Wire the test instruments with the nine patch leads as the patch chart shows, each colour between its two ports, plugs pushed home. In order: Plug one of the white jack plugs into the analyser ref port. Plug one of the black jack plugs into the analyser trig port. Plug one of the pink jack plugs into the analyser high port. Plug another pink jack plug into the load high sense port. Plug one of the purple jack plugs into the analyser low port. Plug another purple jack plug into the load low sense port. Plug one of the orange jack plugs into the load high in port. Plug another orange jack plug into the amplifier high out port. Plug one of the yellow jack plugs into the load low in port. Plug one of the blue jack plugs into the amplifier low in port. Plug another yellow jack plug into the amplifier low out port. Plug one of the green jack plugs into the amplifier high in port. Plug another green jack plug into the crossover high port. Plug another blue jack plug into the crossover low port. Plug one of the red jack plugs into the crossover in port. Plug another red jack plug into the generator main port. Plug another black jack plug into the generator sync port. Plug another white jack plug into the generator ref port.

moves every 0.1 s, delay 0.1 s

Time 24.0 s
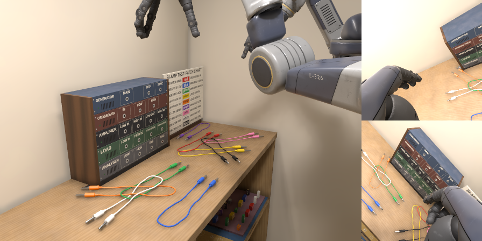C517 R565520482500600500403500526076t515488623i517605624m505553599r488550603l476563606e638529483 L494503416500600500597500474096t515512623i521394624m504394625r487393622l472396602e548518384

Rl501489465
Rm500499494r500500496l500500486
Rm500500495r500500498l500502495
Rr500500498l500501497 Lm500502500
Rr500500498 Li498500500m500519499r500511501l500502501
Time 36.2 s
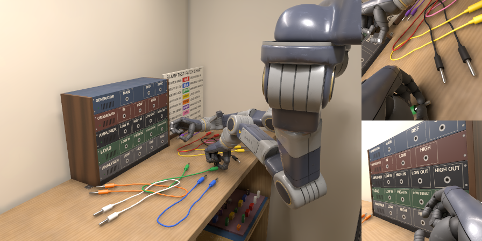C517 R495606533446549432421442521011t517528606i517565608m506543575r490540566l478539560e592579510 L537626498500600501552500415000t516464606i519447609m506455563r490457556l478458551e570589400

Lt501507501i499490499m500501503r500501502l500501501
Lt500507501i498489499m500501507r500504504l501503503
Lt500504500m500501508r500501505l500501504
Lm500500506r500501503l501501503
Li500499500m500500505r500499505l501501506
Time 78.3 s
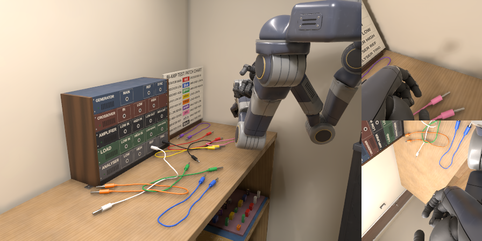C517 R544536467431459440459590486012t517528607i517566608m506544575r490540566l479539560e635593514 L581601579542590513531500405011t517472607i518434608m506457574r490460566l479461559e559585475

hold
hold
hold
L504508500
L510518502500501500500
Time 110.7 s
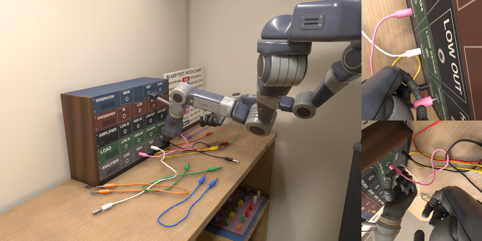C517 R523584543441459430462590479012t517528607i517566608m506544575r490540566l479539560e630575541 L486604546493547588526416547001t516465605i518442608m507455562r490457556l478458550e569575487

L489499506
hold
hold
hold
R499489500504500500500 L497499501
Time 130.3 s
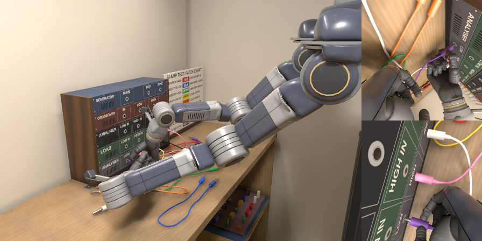C517 R455619492425561474536571561001t516535606i518557608m506545562r490543555l478542551e556574512 L474598461532458585500410456011t518472606i517434608m507457575r490460566l479461559e531574423

R487497510
R488498508
R491498507
hold
hold
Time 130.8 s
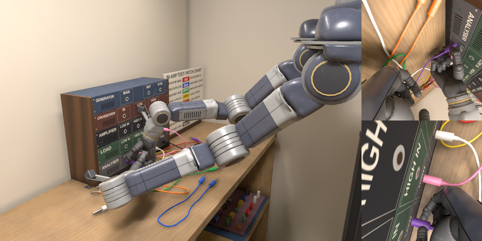C517 R452619494425561474536571561001t515535605i518557608m506545562r490543555l478542551e554572512 L474598461532458585500410456011t518472606i517434608m507457575r490460566l479461559e531574423

hold
hold
R495497505
R497497504t505517491m500500501
R498498504t504512494i502488492m500499503r500499502l500499501
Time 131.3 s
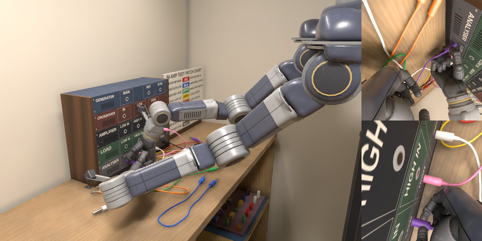C517 R452618494425561474536571561001t515535605i518557608m506545562r490543555l478542551e554572512 L474598461532458585500410456011t518472606i517434608m507457575r490460566l479461559e531573423

Rt503502499i500499497m500499506r500498506l501498505
R497497504t502494502i498506498m500498508r500499506l501498507
Rt502493503i493507498m500500506r500498508l501498507
Rt502492503i497508500m500500506r500499505l500499505
Rt501497500i498504501m500500502r500499503l500500503
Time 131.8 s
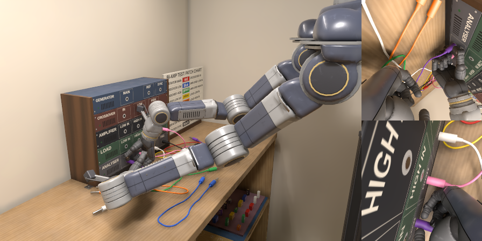C517 R451618495425560474536571561010t517529607i519564607m506544571r490541564l479539558e554572512 L474598461532458585500410456011t518472606i517434608m507457575r490460566l479461559e531574423

Ri499501500m500500503r500500501l500500502
Rt500501498i500499500m500500503r500500501l501500500
Rt499501499
R502499501m499500503l500500499
R509493504
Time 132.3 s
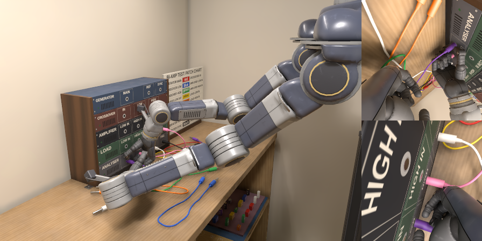C517 R451618495425560474536571561012t518528606i518566608m507543574r490540566l479539560e554572512 L474598461532458585500410456011t518472606i517434608m507457575r490460566l479461559e531574423

R517485507
R528478509503502497500m500500499
R537475511505503494500e512504513
R542474513506504494500e512503514
R542476512507504493500
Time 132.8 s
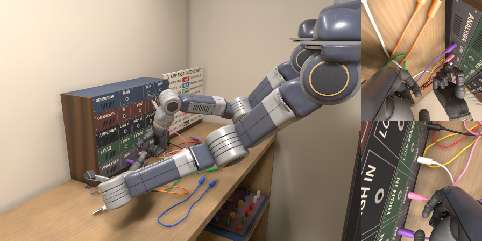C517 R465608499427565479541566563011t517528606i518565608m506543575r490540566l479539560e560575517 L474598461532458585500410456011t518472606i517434608m507457575r490460566l479461559e531574423

R540481517507504492500
R538488524507504492500
R536494530507504492500
R534498534507504492500e516502514
R533500536507504492500e517502515
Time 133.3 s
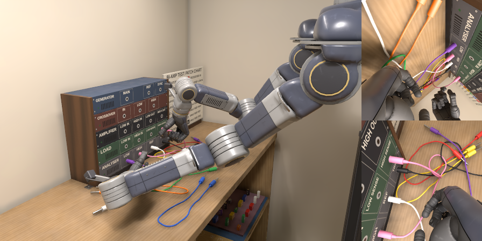C517 R486601512436577494554550567011t517528606i518566608m506543575r490540566l479539560e568578523 L474598461532458585500410456011t518472606i517434608m507457575r490460566l479461559e531574423

R533499536507504492500e518503513
R532499535507504493500e518502512
R532500535507504493500e519499515
R532500535507504492500e518485530
R532499535507504492500e518473540
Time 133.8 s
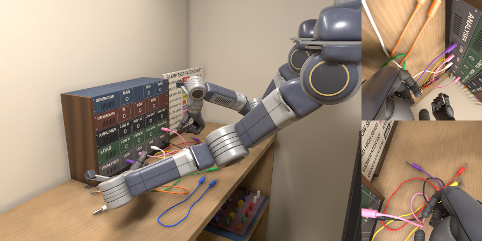C517 R504602533447585508565533568011t517528606i518566608m506543575r490540566l479539560e579580531 L474598461532458585500410456011t518472606i517434608m507457575r490460566l479461559e531574423

R532500536507505492500e520472537
R531502536507505493500e520478527
R525507537507504492500e517486517
R517514538507504492500e510492509
R507520538507504492500
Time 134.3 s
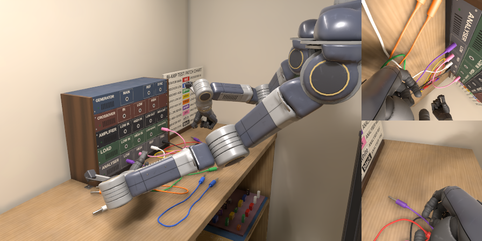C517 R520605555462589524574514566011t517528606i518566608m506543575r490540566l479539560e590568548 L474598461532459585500410456011t518472606i517434608m507457575r490460566l479461559e531574423

R500523535506504493500
R498519527505503495500
R499513518504502497500
R500506508
hold
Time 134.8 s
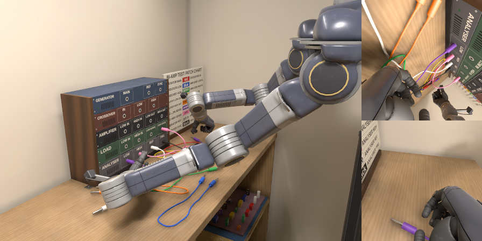C517 R521615571472590534578500562011t517528606i518566608m506543575r490540566l479539560e589567548 L474598461532459585500410456011t518472606i517434608m507457575r490460566l479461559e531574423

R501499498500500500500
hold
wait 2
R500499499
R500499498
hold
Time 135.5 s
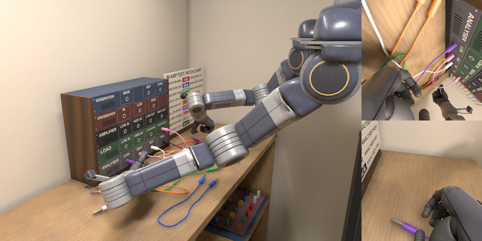C517 R521615571472590534578500562011t517528606i518566608m506543575r490540566l479539560e589567548 L474598461532459585500410456011t518472606i517434608m507457575r490460566l479461559e531574423

hold
hold
R499509504500503499500e492498499
R497519508500506499500
R497521508500506500500
R498520506500505500500
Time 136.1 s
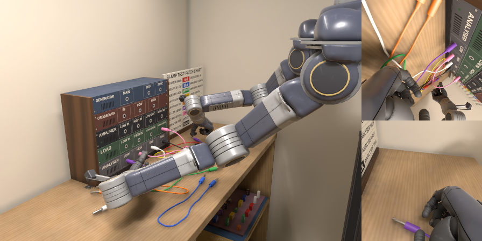C517 R520619573475590536581500558011t517528606i518566608m506543575r490540566l479539560e586567547 L474598461532459585500410456011t518472606i517434608m507457575r490460566l479461559e531574423

R499517502
R500513499
R501506499
hold
hold
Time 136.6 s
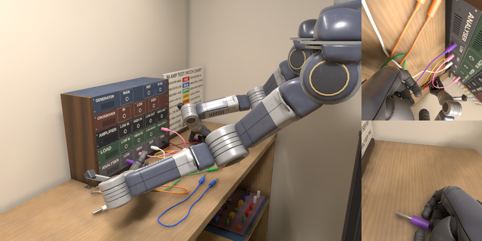C517 R519628574476590537584500555011t517529606i518566608m506543575r490540566l479539560e584569544 L474598461532459585500410456011t518472606i517434608m507457575r490460566l479461559e531574423

Rt500504501i500496501
Ri500495500
hold
Rt500503500i501495500
Ri501495500
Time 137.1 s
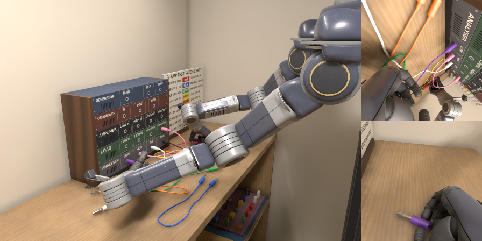C517 R519627574476590537584500555006t518532606i518562608m506543574r490540566l479539560e584569544 L474598461532459585500410456011t518472606i517434608m507457575r490460566l479461559e531574423

R502501500i501495500
Rt500501499i500497499
Rt500508496i501492495m500500497r500500497l500500498
Rt501514492i502487491l501500497
Rt501515492i503486491m500500497r500500497
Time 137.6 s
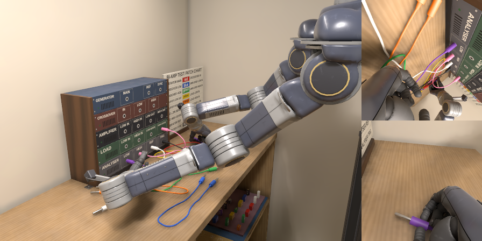C517 R519628574476590537584500555003t518533606i519558608m506543574r490540566l479539559e584569544 L474598461532458585500410456011t518472606i517434608m507457575r490460566l479461559e531574423

Rt502517492i502484491m500500497r500500497l501501497
Rm500500497r500500497
Rm500500497r500500497l500500498
Rm500500497r500500497l500500498
hold
